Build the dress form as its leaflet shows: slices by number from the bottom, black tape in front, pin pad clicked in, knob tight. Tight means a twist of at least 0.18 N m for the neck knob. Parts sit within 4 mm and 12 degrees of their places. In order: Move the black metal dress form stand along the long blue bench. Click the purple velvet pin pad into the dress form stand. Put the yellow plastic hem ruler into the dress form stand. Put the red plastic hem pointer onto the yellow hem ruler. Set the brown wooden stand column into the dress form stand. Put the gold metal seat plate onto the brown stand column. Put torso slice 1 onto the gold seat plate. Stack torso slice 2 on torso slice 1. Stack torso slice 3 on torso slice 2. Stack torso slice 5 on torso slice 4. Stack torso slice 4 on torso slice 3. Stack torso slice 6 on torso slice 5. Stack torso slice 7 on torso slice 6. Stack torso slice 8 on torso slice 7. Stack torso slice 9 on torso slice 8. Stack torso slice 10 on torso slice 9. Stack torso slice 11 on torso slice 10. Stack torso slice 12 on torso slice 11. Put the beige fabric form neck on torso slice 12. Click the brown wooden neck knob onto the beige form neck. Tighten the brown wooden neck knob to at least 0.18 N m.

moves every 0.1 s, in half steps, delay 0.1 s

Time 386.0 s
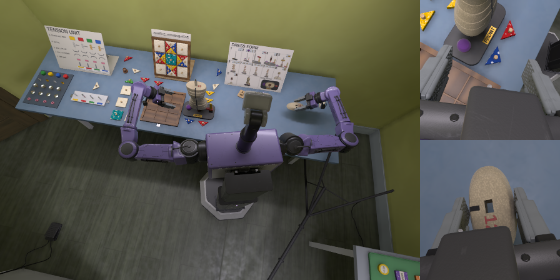C569 R636803430430571505508500600057e670749345 L443772420569571513518500402088e402741330

R361428504
R359428504500502502500
R359430506
R359430506500502502500
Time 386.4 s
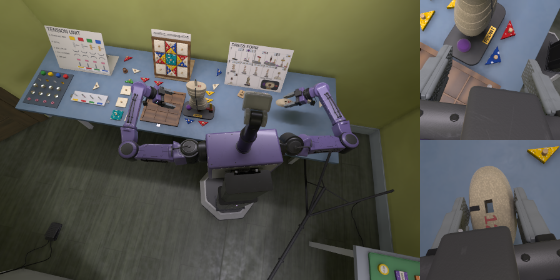C569 R615792431430571507509500600057e670750345 L443772420569571513518500402088e402741330

R359430506
R359428504500502502500
R359428504
R359430504498502502500
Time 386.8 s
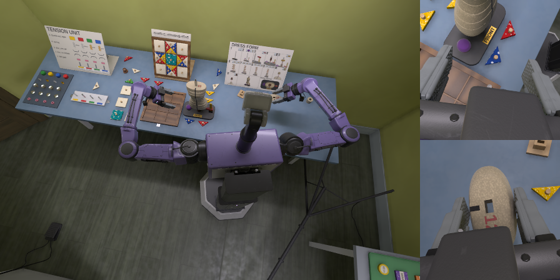C569 R593781432430571507510500599057e669744351 L443772420569571513518500402088e402741330

R361430506
R361430506498504500500
R359428506e460424586
R359430504e450420586
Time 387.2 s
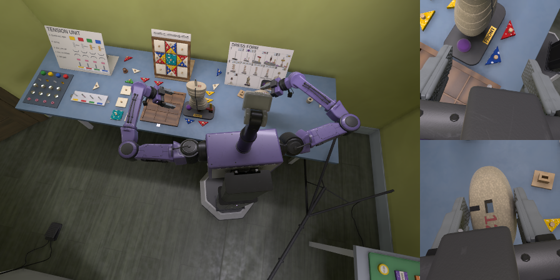C569 R575772432430571508511500599057e666734363 L443772420569571513518500402088e402741330

R359430504500502502500
R359430504
R359428506500502502500
R359428506
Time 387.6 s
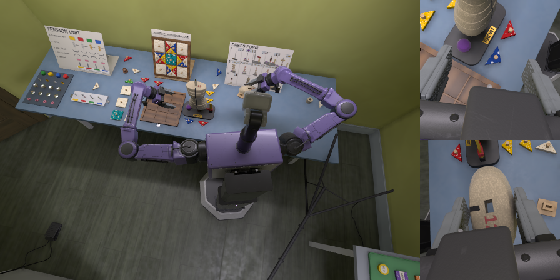C569 R554761432430571509512500599057e658722375 L443772420569571513518500402088e402741330

R359428506500504502500
R359430504e397428560
R357430504
R357430504
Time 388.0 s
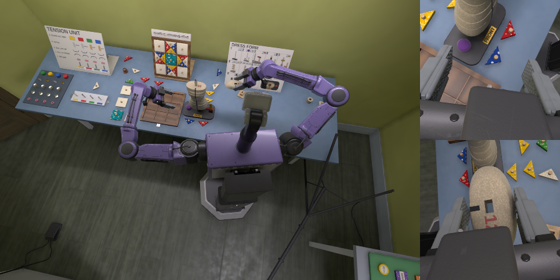C569 R530749433430571510514500599057e643708385 L443772420569571513518500402088e402741330

R357430506500502502500
R357430506
R357430506500504502500
R361440506
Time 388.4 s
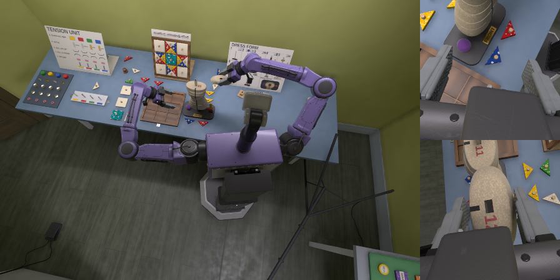C569 R509738434430571511515500599057e625699392 L443772420569571513518500402088e402741330

R367450507e375480519
R380474508
R393498512
R405518514
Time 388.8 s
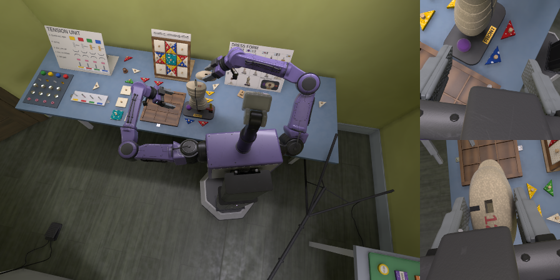C569 R489731434431571511516500599057e606695394 L443772420569571513518500402088e402741330

R417528514
R441524510
R465516506
hold
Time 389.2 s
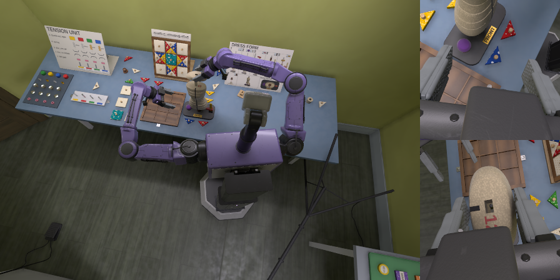C569 R477734436430571511516500599057e594696397 L443772420569571513518500402088e402741330

hold
hold
hold
hold
